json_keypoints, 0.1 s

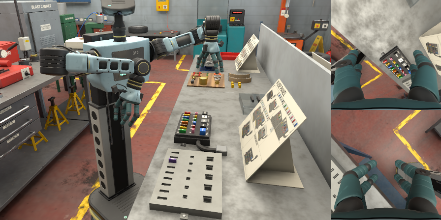R 372 -239 1020, -3 -42 -91, -99 11 -2, 37, tips 19 -27 131, 19 27 131, -19 27 131, -19 -27 131. L 381 309 1129, 0 0 -100, 99 -11 0, 112, tips 19 66 131, 19 -66 131, -19 -66 131, -19 66 131. Base. Camera 1154 -777 1473, -65 64 -40, 71 71 -1
{"right": {"points": [376.0, -188.2, 1128.2, 400.8, -242.1, 1020.1, 344.0, -236.0, 1019.1], "thumb": [18.6, -26.6, 131.0], "index": [18.6, 26.8, 130.8], "middle": [-18.6, 26.8, 131.1], "ring": [-18.6, -26.9, 131.3]}, "left": {"points": [381.3, 309.1, 1248.8, 446.2, 302.2, 1128.5, 315.3, 316.5, 1129.1], "thumb": [18.5, 66.1, 131.0], "index": [18.6, -66.1, 131.0], "middle": [-18.6, -66.1, 131.0], "ring": [-18.6, 66.1, 131.0]}, "base": [0.0, 0.0, 0.000]}

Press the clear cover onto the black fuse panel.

{"right": {"points": [376.7, -187.7, 1128.0, 401.3, -241.8, 1019.9, 344.6, -235.7, 1019.0], "thumb": [18.6, -26.0, 131.1], "index": [18.6, 26.9, 130.7], "middle": [-18.6, 26.7, 131.1], "ring": [-18.6, -27.1, 131.3]}, "left": {"points": [381.4, 310.2, 1248.1, 447.1, 303.4, 1128.2, 316.1, 316.6, 1128.0]}, "base": [-2.2, 14.9, -0.113]}
